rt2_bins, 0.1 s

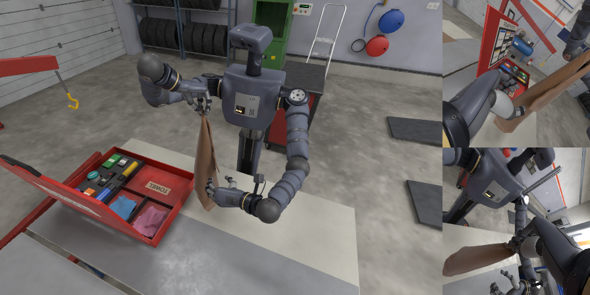R 454 -74 586, -1 30 -95, -85 50 17, 0, tips 10 40 125, 24 47 125, 3 54 128, -13 47 122, -28 49 110. L 561 40 379, -76 -55 -34, -59 81 0, 42, tips 15 -18 124, 21 -75 126, 4 -76 126, -13 -76 122, -28 -78 109. Base. Camera 1011 228 982, -69 -28 -67, -38 92 1

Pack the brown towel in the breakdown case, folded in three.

0 128 128 128 128 128 128 255 128 128 128 128 128 128 128 128 128 128 128 128 128 128 128 124 126 127 128 128 125 160 128 124 127 129 130 127 128 129 127 128 128 128 128 128 128 128 128 128
